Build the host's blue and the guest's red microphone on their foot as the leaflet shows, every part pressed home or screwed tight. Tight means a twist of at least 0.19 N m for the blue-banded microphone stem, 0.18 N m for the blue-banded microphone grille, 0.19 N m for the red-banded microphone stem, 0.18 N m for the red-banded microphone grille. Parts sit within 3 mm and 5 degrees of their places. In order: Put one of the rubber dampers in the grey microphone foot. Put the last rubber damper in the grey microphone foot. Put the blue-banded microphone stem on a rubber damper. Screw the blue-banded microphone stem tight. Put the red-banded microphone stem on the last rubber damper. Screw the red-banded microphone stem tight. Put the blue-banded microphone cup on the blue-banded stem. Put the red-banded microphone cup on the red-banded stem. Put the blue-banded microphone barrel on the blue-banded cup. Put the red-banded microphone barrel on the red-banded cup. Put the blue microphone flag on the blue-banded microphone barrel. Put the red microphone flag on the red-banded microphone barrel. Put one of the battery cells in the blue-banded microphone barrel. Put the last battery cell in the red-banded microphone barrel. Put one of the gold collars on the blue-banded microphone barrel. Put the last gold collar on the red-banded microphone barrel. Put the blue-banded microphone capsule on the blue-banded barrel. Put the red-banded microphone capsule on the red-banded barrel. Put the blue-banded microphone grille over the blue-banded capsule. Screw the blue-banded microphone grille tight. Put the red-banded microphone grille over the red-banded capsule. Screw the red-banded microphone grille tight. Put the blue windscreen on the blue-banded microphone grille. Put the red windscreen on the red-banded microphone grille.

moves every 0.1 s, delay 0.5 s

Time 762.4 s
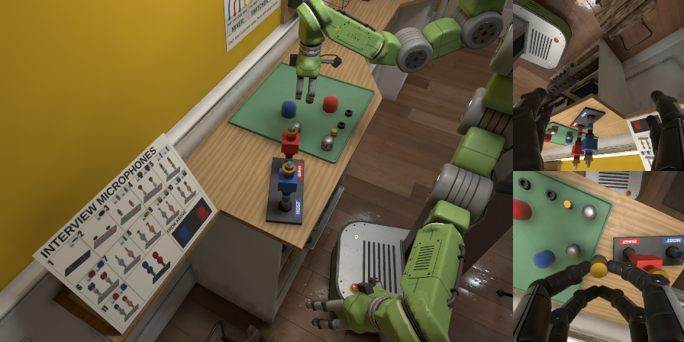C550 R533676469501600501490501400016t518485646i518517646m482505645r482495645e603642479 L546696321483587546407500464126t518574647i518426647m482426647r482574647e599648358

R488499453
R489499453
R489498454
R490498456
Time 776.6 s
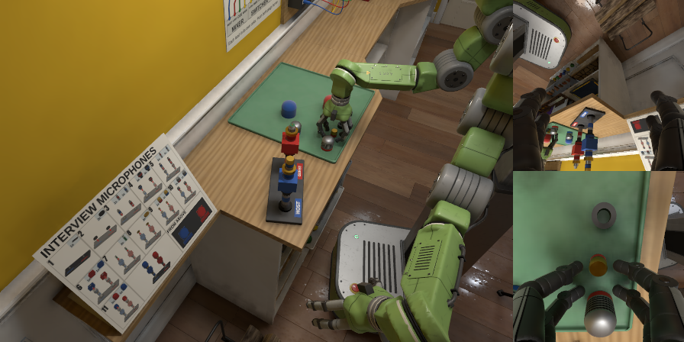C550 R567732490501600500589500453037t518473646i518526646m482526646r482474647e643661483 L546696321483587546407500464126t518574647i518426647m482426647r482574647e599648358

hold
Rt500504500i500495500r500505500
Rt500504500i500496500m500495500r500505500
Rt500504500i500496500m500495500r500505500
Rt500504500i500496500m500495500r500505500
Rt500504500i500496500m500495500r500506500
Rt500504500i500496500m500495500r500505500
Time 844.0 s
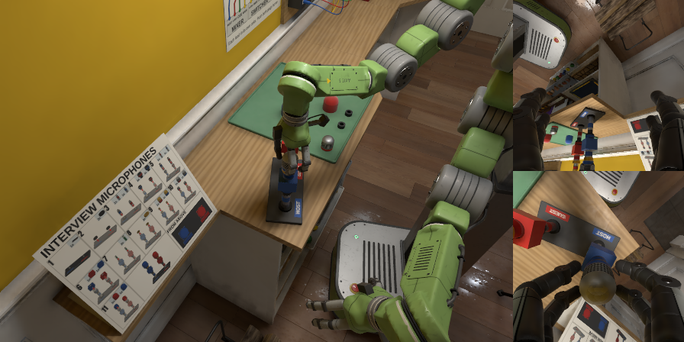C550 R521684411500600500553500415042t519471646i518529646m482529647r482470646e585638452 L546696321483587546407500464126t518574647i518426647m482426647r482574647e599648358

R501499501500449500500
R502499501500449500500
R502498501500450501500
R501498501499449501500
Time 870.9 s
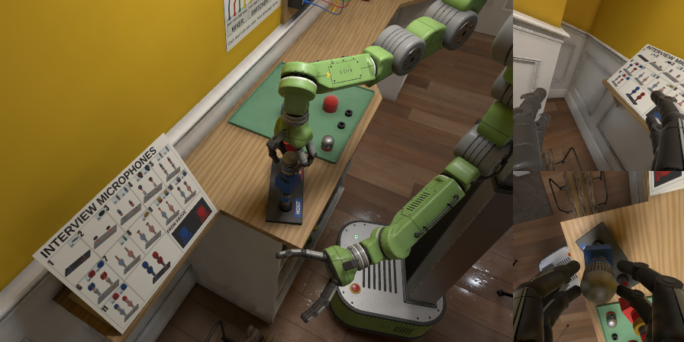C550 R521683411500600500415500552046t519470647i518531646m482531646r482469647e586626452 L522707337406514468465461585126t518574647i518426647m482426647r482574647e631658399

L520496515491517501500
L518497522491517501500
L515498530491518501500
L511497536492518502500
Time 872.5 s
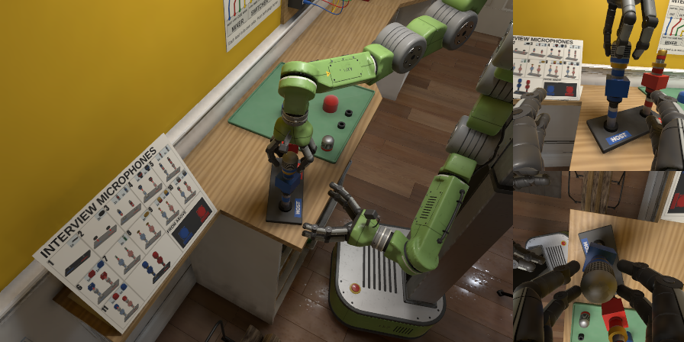C550 R520683411500600500405500532046t519470647i518531646m482531646r482469647e586625452 L542702389417501556556497583126t518574647i518426647m482426647r482574647e629657406

hold
Le503507503
hold
hold
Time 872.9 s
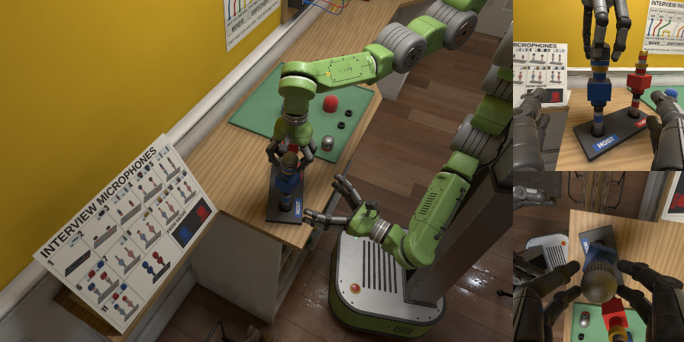C550 R520683411500600500405500532046t519470647i518531646m482531646r482469647e586625452 L544701394420499561561500580126t518574647i518426647m482426647r482574647e631657406

L498498503t500496500i500504500m500504500r500496500
L494499506t500491500i500510500m500510500r500490500
L490499509t500488500i500512500m500512500r500488500
L487500511t500490500i500511500m500511500r500489500
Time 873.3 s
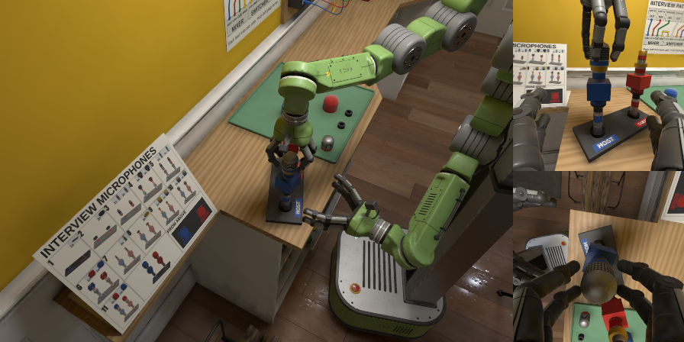C550 R521684411500600500405500532046t519470647i518531646m482531646r482469647e586627452 L544701394420499561561500580126t518574647i518426647m482426647r482574647e631659407

L484500514t500493500i500511500m500511500r500489500
L482499516t500495500i500511500m500511500r500489500
L480499518t500495500i500504500m500504500r500496500
L478499519t500494500i500504500m500504500r500496500
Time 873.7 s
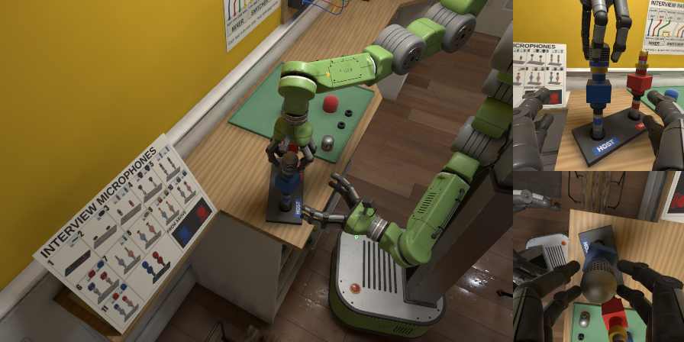C550 R520683411500600500405500532046t519470647i518531646m482531646r482469647e586626452 L541701396421499561561500579114t518565647i518435647m482435647r482565647e633659405

L480499517t500497500i500501500m500501500r500499500
L483499515t500497501i500513500m500513500r500487500
L487500512t500501500i500501500m500501500r500499500
L490500510t500498500i500501500m500501500r500499500
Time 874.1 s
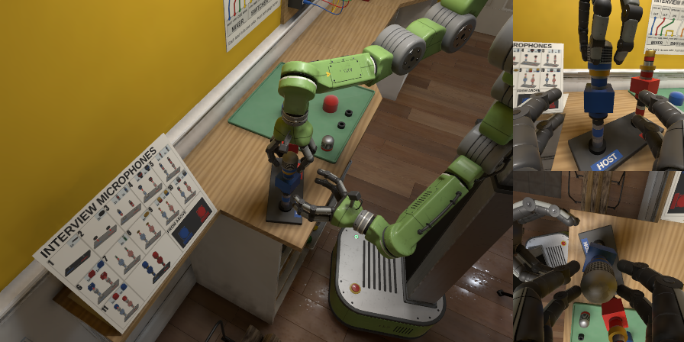C550 R520683411500600500405500532046t519470647i518531646m482531646r482469647e586626452 L532701403421499561561500579094t518557647i518447647m482447647r482553647e636660400

L493499506t500497499i500496499m500496499r500504499
L496499504
L499499503i500499500m500499500r500501500
hold
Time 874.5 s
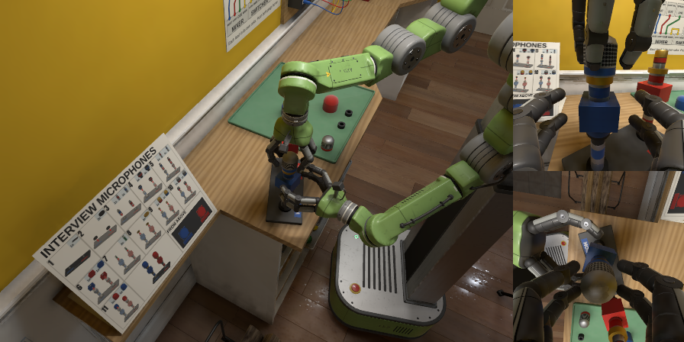C550 R520683411500600500405500532046t519470647i518531646m482531646r482469647e586626452 L524701409421499561561500579083t518553647i518454647m482454647r482546647e635661394

hold
hold
Lt500490500i500509500
Lt500480501i500514500
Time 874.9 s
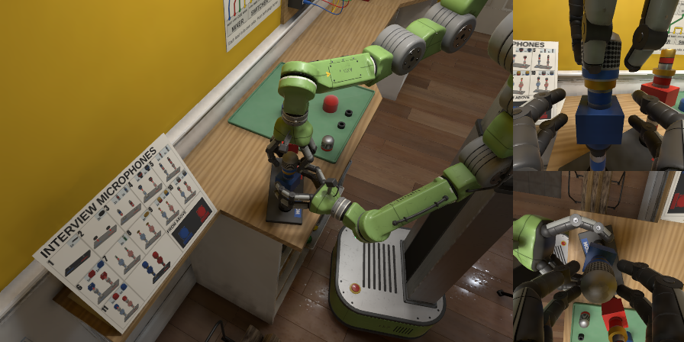C550 R520683411500600500405500532046t519470647i518531646m482531646r482469647e586626452 L522701411420499561561500580084t518550647i518450646m482450646r482550646e634661392

Lt500483502i500512501
Lt500485501i500510501
Lt500484500i500510501
Lt500483499i500510500
Lt500483498i500510500
Lt500482496i500510499
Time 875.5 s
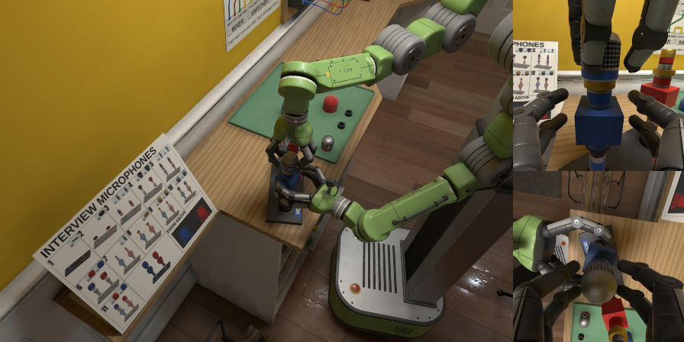C550 R520683411500600500405500532046t519470647i518531646m482531646r482469647e586626452 L522701411420499561561500580061t518536647i518459647m482450647r482550647e634661392

Lt500481494i500510499
Li500510499
Li500510499
hold
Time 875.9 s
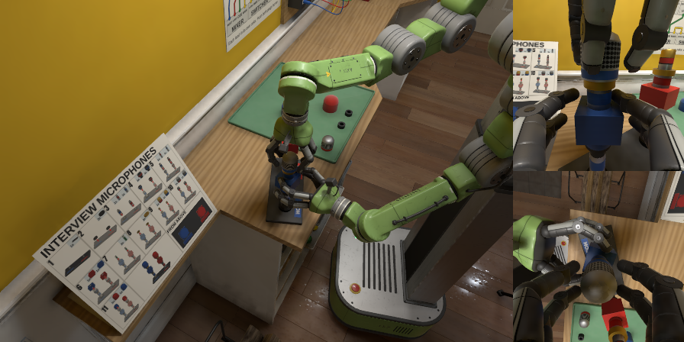C550 R520683411500600500405500532046t519470647i518531646m482531646r482469647e586626452 L522701411421499561561500579033t518520648i518471648m482450647r482550647e634661392

Lt500496498i500504498m500502500r500498500
Lm500505500r500496500
Lr500496500
Lt500495498m500505500r500495500
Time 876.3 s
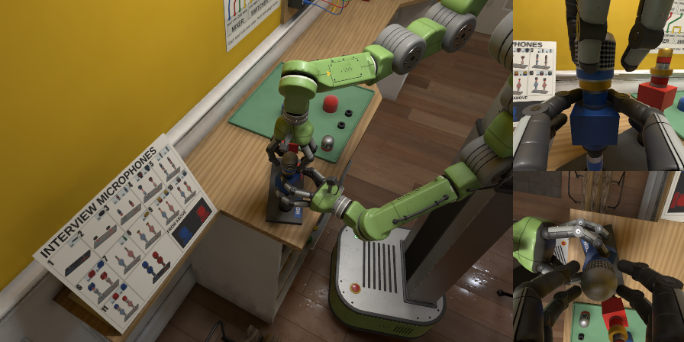C550 R521683411500600500405500532046t519470647i518531646m482531646r482469647e586626452 L522701412421499561561501579024t519515648i518475648m482450647r482550647e635661392

Li500502499m500505500r500495500
Lt500495498m500505500r500495500
Lm500505500r500495500
Lm500505500r500495500
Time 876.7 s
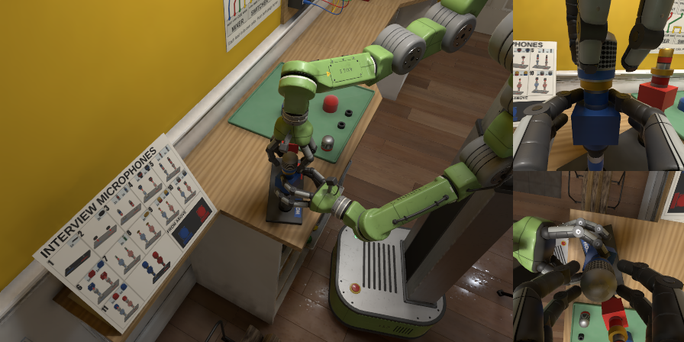C550 R520683411500600500405500532046t519470647i518531646m482531646r482469647e586626452 L522701412421499561561500579025t519517648i518476648m482453647r482548647e634661392

Li500501500m500505500r500495500
Lm500505500r500495500
Lt500495499m500505500r500495500
Lm500505500r500495500
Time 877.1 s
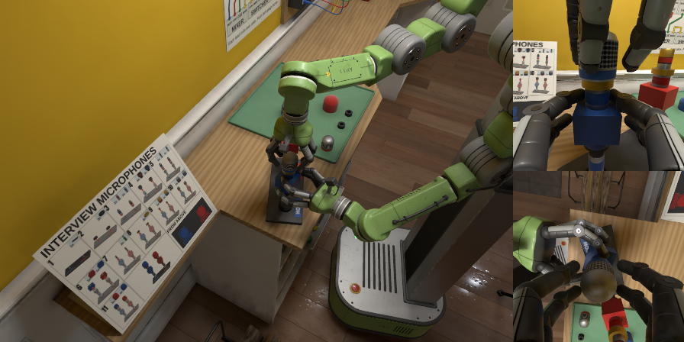C550 R521683411500600500405500532046t519470647i518531646m482531646r482469647e586626452 L522701411421499561561500579026t519518648i518477647m482458647r482542647e634661392

Lm500505500r500495500
Lt500495498m500505500r500495500
Lm500500499r500495500
Lt500490497i500508498m500507499r500494499
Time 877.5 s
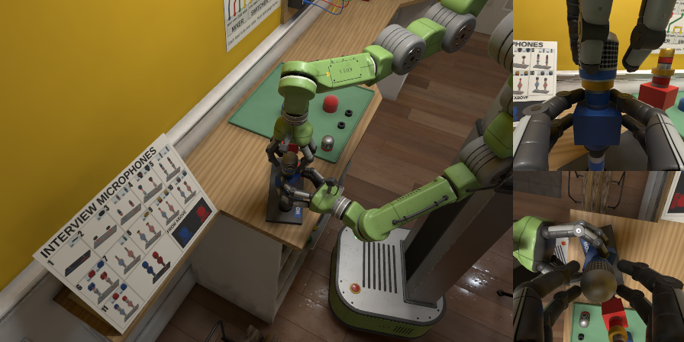C550 R520683411500600500405500532046t519470647i518531646m482531646r482469647e586626452 L522701411421499561561500579026t519518648i518476647m482464647r482537647e634661392

Lt500482493i500519493m500519495r500482495
Rt500503500i500498500m500497500r500503500 Lt500475489i500529488m500530491r500472491
Rt500506500i500495500m500495500r500505500 Lt500474487i500531486m500532489r500470489
Rr500505500 Lt500475488r500471490
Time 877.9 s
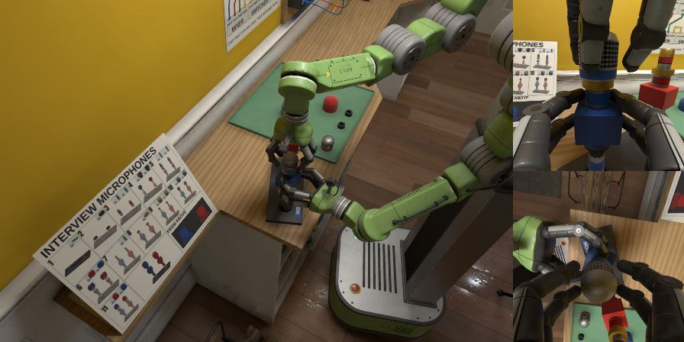C550 R520683411500600500405500532046t519470647i518531646m482531646r482469647e586626452 L522701411421499561561500579026t519519648i518477647m482467647r482532647e634661392

Rt500506500i500495500m500495500r500505500 Li500529487
Rt500506500i500495500m500495500r500505500
Rt500506500m500495500r500505500
Rt500501500i500496500m500495500r500505500
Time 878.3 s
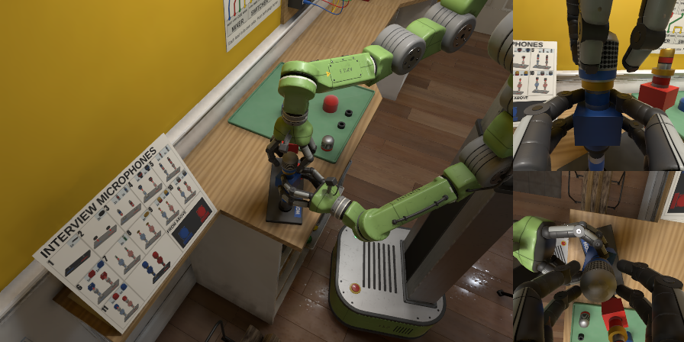C550 R520683411500600500405500532041t519472647i518530646m482529646r482471647e586626452 L522701412421499561561500579022t519517648i518479647m482468646r482530646e634661392

Ri500496500m500495500r500505500
Ri500496500m500495500r500505500
Ri500499500m500495500r500505500
Ri500501500m500495500r500505500
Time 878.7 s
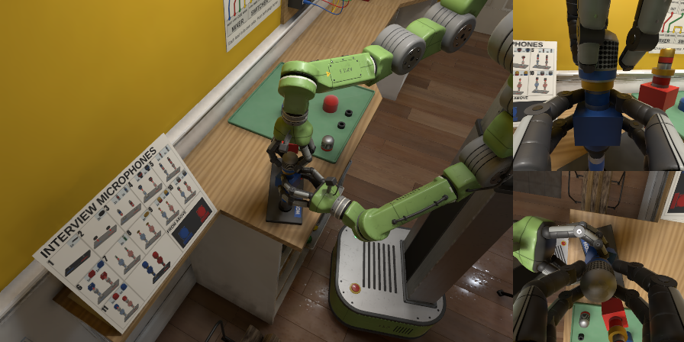C550 R521683411500600500405500532029t519479647i518524646m482523646r482477647e586626452 L522701412421499561561500579022t519517648i518479647m482468646r482530646e634661392

Rt500506498i500494498m500495498r500506498
Rt500513495i500483494m500485494r500516493
Rt500517494i500477492m500480491r500521491
hold
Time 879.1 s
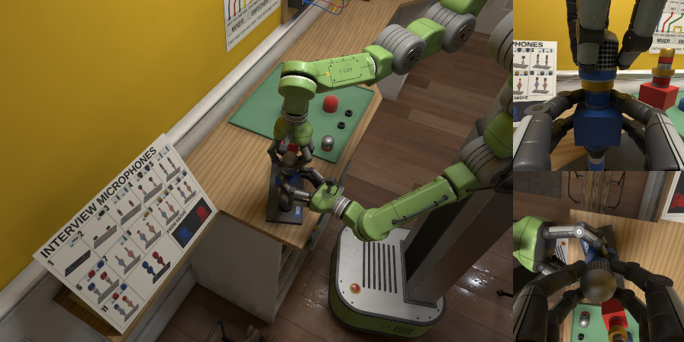C550 R520683411500600500405500532028t519478647i518522647m482518647r482482647e586626452 L522701412421499561561500579022t519517648i518479647m482468646r482530646e634661392

Rt499514495i500479492
hold
Rt499513495
Rt499514494i500478491m500480491r500520491
Rt499516493i500475489m500478489r500523489
Rt499518492i500473487m500475487r500526487
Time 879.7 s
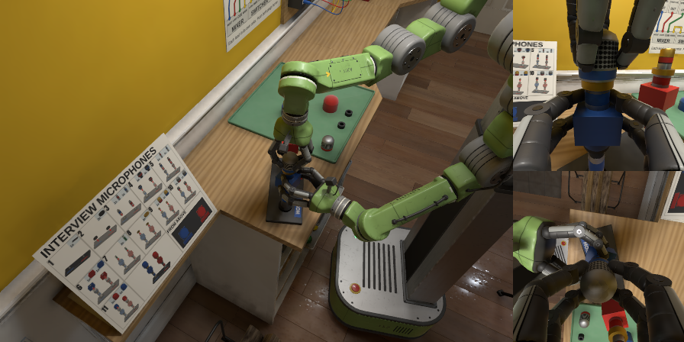C550 R520684411501600500405500532021t519482646i518519646m482515645r482484646e586626452 L522701412421499561561500579022t519517648i518479647m482468646r482530646e634661392

Rt499519492i500471487m500474487r500527487
Ri500472487
R501498499
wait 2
R501498499500501500500
R501498499500503500500
R501498499500504501500 L502498499
R501498499500504501500 Le502506500
R501498499500503500500
R501498499500503500500
R501498499500504500500
R501498499500504500500
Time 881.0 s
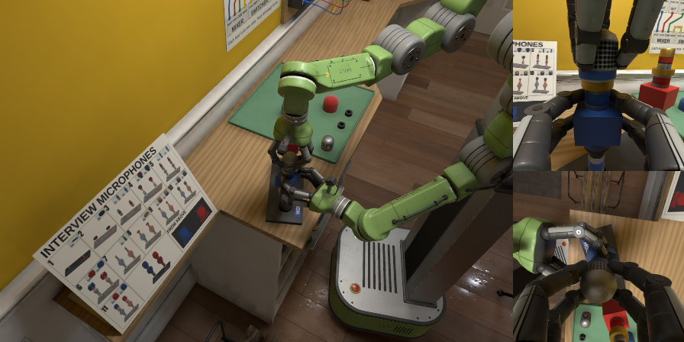C550 R520684411501600500406501535021t519482646i518519646m482515645r482484646e586627452 L522701412421499561561500579022t519517648i518479647m482468646r482530646e635661392

R501497499500503501500 L501499499
R501497499500503501500
hold
R501498499500502500500
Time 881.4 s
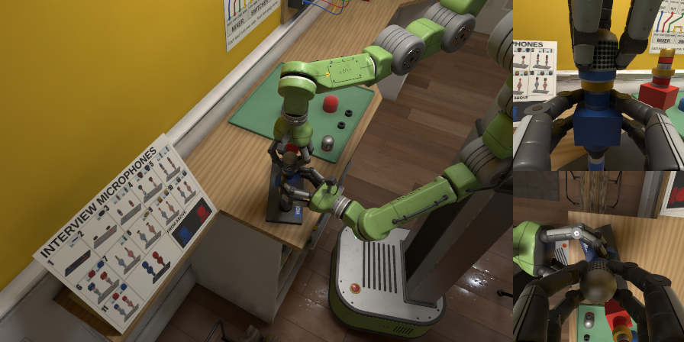C550 R520684411500600500408500539021t519482646i518518646m482515645r482484646e586627452 L522701412421499561561500579022t519516647i518479647m482468646r482530646e635662392

hold
R501497499500502500500
hold
R501498499500502501500
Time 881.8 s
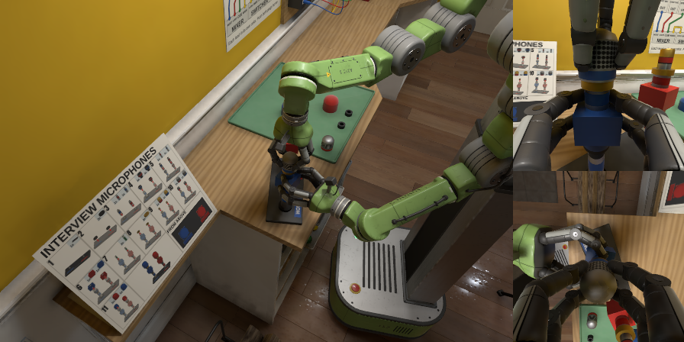C550 R520684411500600500409500542021t519482646i518518646m482515645r482484646e586627452 L522701412421499561561500579022t519516647i518479647m482468646r482530646e635662392

R501498499500502501500
R501497499500502500500
R501498499500502500500
hold
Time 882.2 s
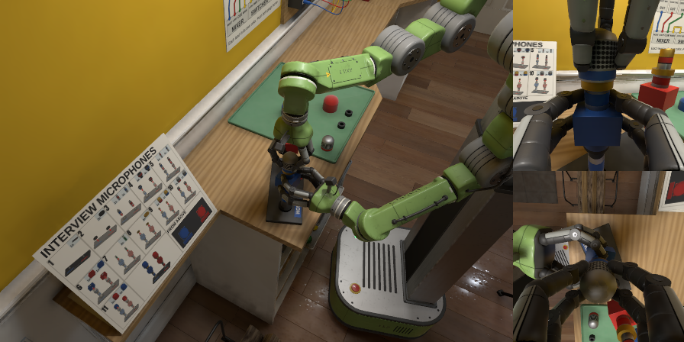C550 R520684411501600500410500543021t519482646i518518646m482515645r482484646e586627452 L522701412421499561561500579022t519516647i518479647m482468646r482530646e635662392

hold
Lt500477489i500530486
hold
hold
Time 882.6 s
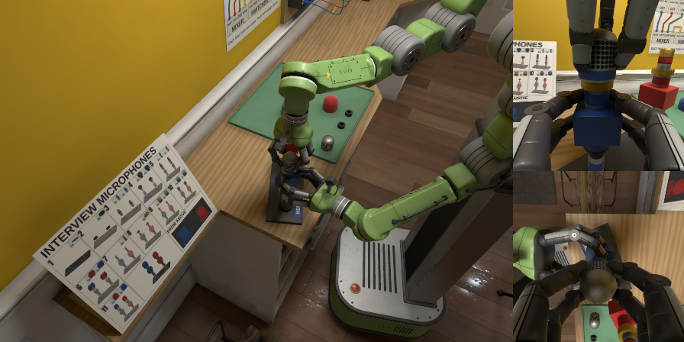C550 R520684411500600500411500545021t519482646i518518646m482515645r482484646e586627452 L522701412421499561561501579022t519516647i518478647m482468646r482530646e635662392

hold
hold
L502499499501499500500
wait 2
R501497499500503500500
R501497499500504500500 L501498499
R501498499500504500500i501473487m501474487r501527486 L501498500
R501498499500504501500
